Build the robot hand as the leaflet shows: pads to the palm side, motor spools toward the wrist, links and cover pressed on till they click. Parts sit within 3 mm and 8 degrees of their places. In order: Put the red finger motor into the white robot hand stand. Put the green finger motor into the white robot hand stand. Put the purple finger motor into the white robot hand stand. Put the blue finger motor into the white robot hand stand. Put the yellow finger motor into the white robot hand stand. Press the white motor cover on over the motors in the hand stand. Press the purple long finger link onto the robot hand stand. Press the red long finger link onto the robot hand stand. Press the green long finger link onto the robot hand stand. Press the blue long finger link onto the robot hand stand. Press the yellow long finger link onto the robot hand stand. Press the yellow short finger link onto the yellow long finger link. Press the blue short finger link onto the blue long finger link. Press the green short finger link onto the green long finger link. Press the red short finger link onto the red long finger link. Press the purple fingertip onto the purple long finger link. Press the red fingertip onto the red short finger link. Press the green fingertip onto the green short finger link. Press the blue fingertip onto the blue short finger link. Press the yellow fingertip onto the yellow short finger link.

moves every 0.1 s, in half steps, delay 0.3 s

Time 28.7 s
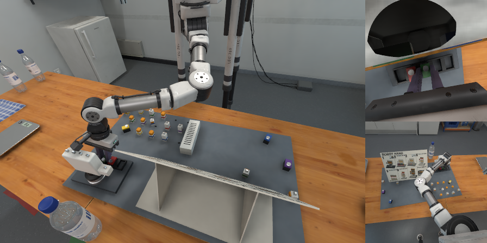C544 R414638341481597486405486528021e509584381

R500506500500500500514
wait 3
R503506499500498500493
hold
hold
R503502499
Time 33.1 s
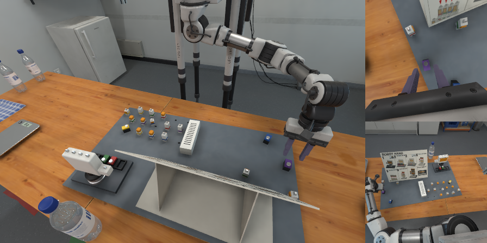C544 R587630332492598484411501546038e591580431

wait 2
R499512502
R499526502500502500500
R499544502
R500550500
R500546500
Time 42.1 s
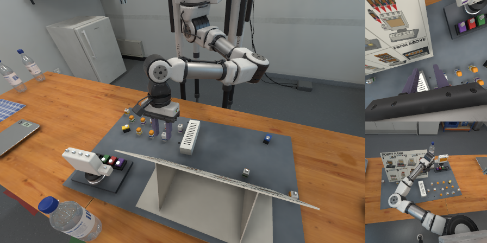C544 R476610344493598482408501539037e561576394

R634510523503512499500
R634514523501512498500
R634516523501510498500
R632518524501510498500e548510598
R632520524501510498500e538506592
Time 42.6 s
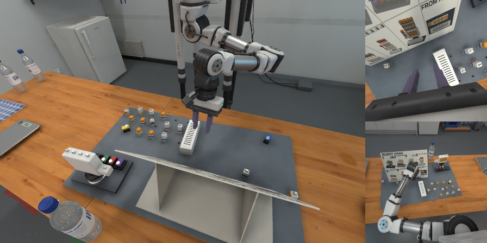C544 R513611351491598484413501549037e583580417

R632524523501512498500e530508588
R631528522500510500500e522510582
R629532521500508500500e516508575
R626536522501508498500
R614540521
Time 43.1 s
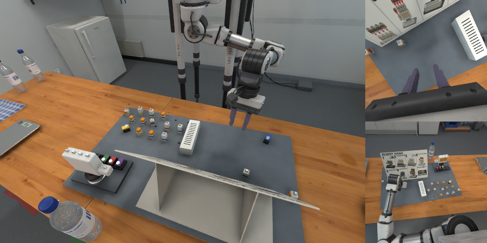C544 R547616357490598485418501558037e594584442

R594544516
R559542509
R529534504
R506520501
hold
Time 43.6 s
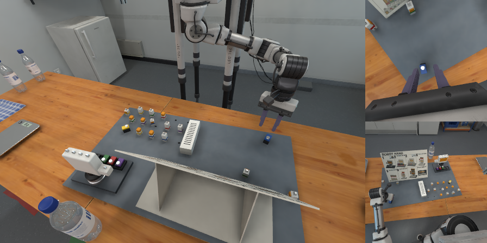C544 R576626362490599486422500562037e597587457

R500502500
R500500500
hold
hold
R500512500500502500500
R500526500e498506504
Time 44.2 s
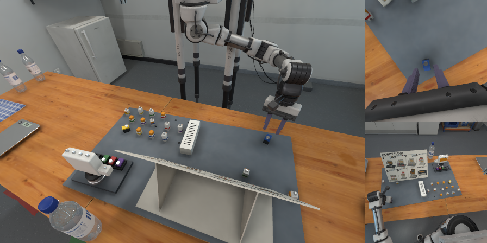C544 R580630363490599486421501562037e596590459

R502542501e495516506
R502548501e493520506
R500546500e493520506
R498534499
R500518500
hold
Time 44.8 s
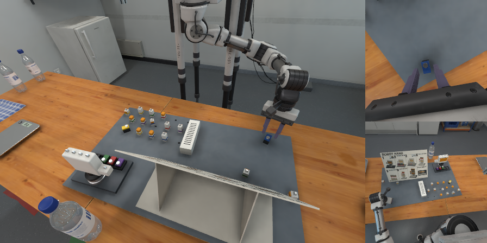C544 R580638363490599487422501563037e595592460

hold
R500500500500500500463
hold
hold
hold
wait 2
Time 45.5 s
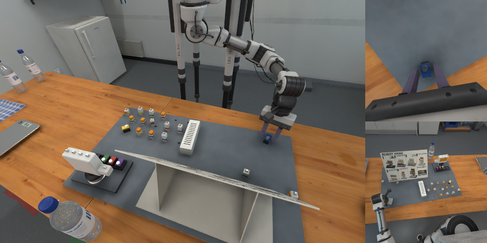C544 R580642363490599486422501563037e594594460

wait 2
R492478499
R477456496
R440446492
R401450490500498500500e500486465
R376458488501496503500e496490450
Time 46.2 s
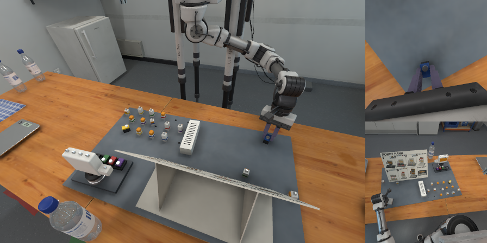C544 R579641363490599487422501563020e595594460

R370464487501494503500
R368470486502492501500
R368470486500490500500
R366474485500490500500e474494416
R365478487500490500500e468492411
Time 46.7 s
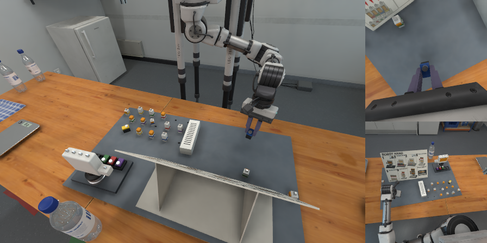C544 R559630361490599486421500561020e594591450

R366480485500490500500e460492405
R366480485499490502500e450496403
R366482485499490502500e442492401
R365484487500490500500e432486399
R363486486500490500500e431464401
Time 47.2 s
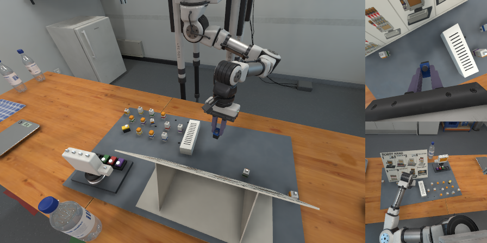C544 R522623357492599485415501553020e587590428

R364486485500490500500e424450402
R366488485499488502500e411460409
R366490485499488502500e398480419
R364492485499490502500e388490427
R364494485500490500500e385484435
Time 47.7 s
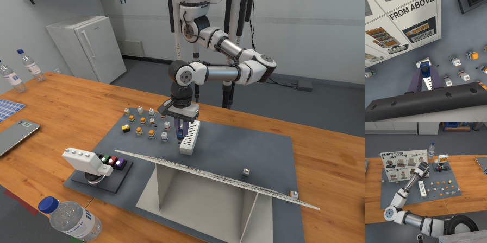C544 R488619353494599484411502545020e569583403

R363498486500490500500e379484443
R364500485500490500500e374488454
R364504485499490502500e373488465
R365508483499490502500e371486475
R367518484497492501500e371492485
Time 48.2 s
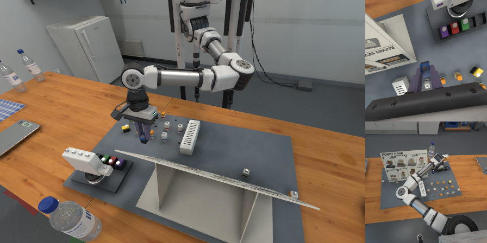C544 R453617350495599484407502536020e541578385

R371526485497494501500e373494495
R388540486e393502504
R413550489499498502500e413510509
R449550492
R478542495
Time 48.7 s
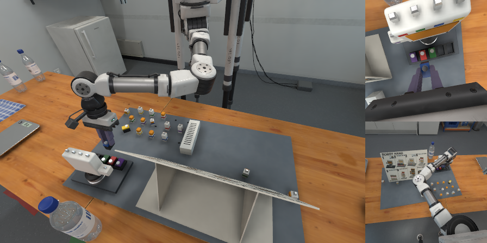C544 R419620346497598483404502529020e508575379

R497530497
R503520499500500500500
R503512499
R501506498
hold
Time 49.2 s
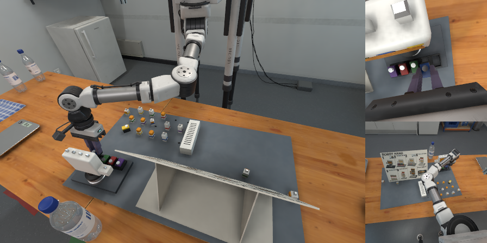C544 R407631345496598483404501528020e495579381

hold
hold
R499506497497498501500
R497514492496498500500
R495518491
R495520491498500499500
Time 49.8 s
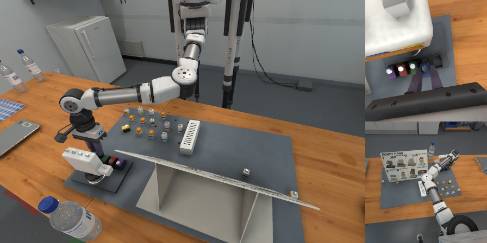C544 R407633345497598483404502528020e495580381

R498522495
R500522500
R500524500
hold
hold
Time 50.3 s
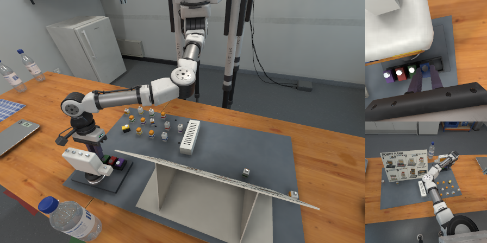C544 R406636343497598480404502527020e494581382

R500504500500500500515
R500504500500500500503
hold
hold
hold
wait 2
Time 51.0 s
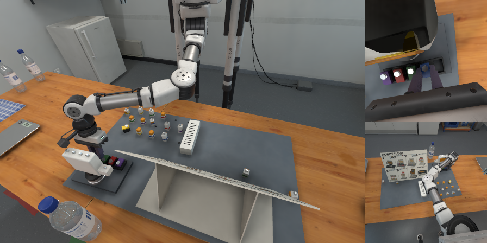C544 R406638343497598481404502527020e494582382

hold
R501476503
R503456512503504499514e508472493
R511446549513524495500
R522458587527544488500
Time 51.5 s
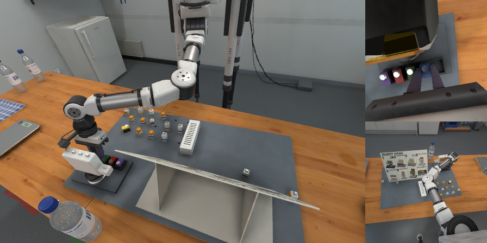C544 R406639343497598481404502527023e494583382

R528468607537562482500
R533476612540570474500e494486499
R534484614538574469500e480452495
R537490613535572466500e469426495
R535498602528560467500e468424499
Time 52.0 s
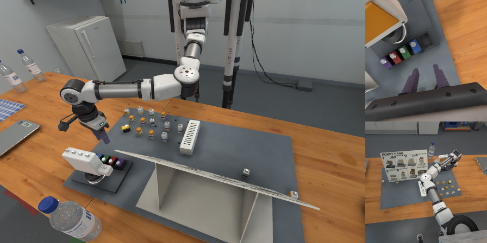C544 R411628360503600499418503557037e497578381

R531510587519546473500e471446502
R519522555509526484500e477474503
R510526526505510494500
R503518508
hold
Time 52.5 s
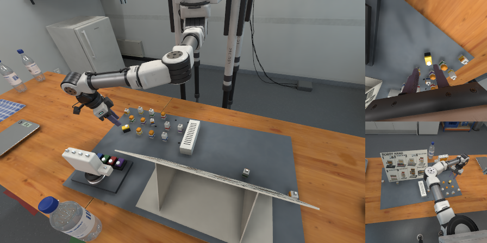C544 R418627383530594514454502589037e491564380

hold
hold
R503514499501502498500
R503528499
R502542501
R500548500
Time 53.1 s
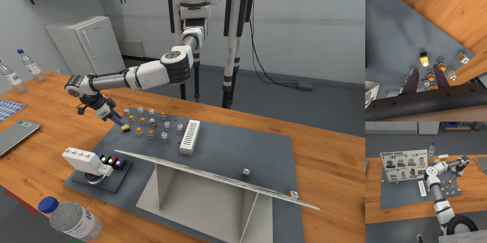C544 R420630387533593514458501591037e490564380

R500546500
R500536500
R500518500e497500501
Re500494500
hold
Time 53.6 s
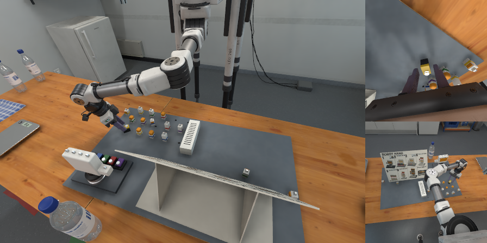C544 R420639387534593514459501591037e489570381

R500500500502500501463
hold
hold
hold
hold
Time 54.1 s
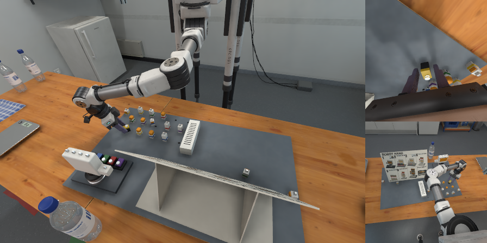C544 R420642387534593514459501591037e489570381

hold
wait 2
R496478494500506500500
R492458483500516500500
R483452464499542502500
R479462449499570502500e471464507
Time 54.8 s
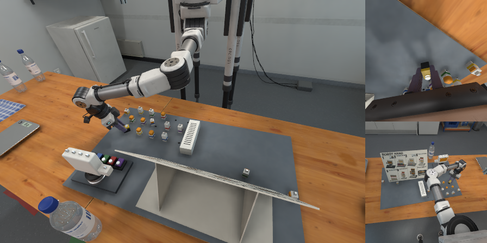C544 R420642387534593515459500591020e489570381

R475474443499588502500e468460508
R476478445497592501500
R476484447499594502500
R474484446500594500500e497476501
R473486448500594500500e503474499
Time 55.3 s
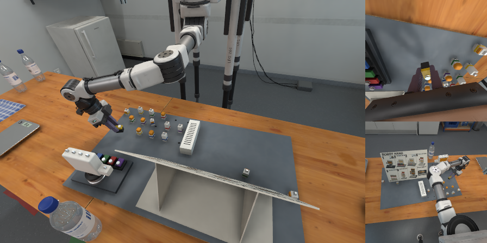C544 R417633379537593503493500600020e484563382

R470486449499594502500e512470497
R472488450499594502500e520478494
R470488449499594502500e527482493
R469490451500594500500e532486492
R468494450500592500500e532492492
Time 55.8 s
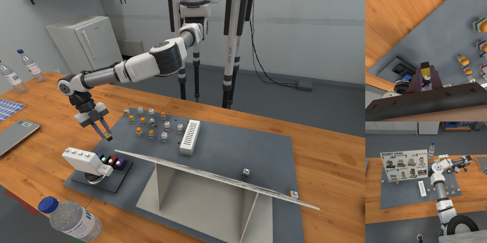C544 R410629366527593476568499573020e483556382

R468498450500584500500
R468504450499572502500
R476514461499546502500
R487522476500522500500
R493524490500508500500
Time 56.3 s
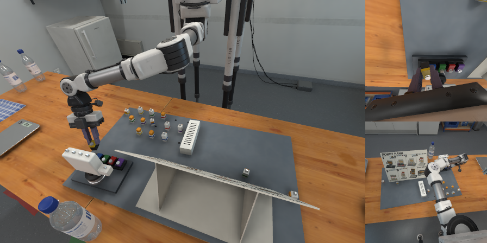C544 R401627352500593464600498495020e490554381

R497520497
R500510500
R502504501
R500502500
R500502500
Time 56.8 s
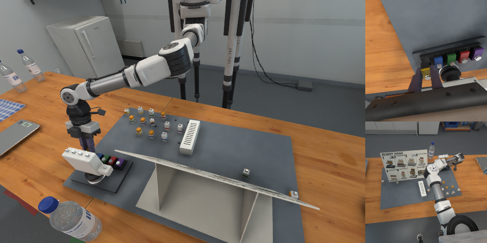C544 R398632346492593465596498473020e490558380

hold
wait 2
R502504501502500501500
R505510502
R505516502501500503500
R504520502e503506497
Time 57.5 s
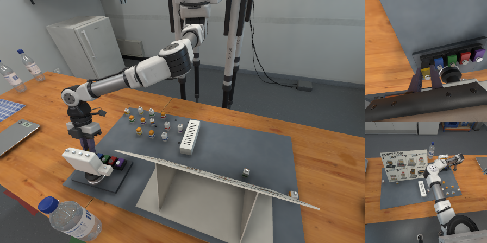C544 R398632346492593465596498473020e490558380

R500522500e496504500
R497520501
R499514502
hold
hold
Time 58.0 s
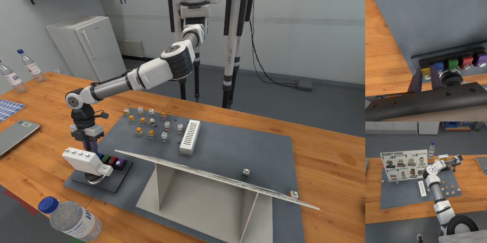C544 R399636346491593465596500473020e491560380

R500502500501500498515
R500502500501500498503
hold
R500502500502500501500
R500500500
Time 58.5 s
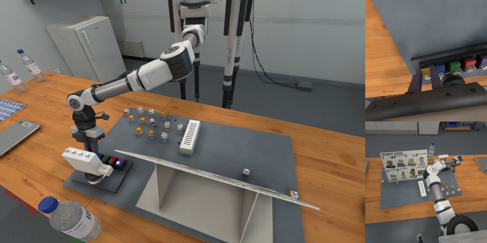C544 R399638346490593465596500473020e491561380

hold
hold
hold
hold
R503472499
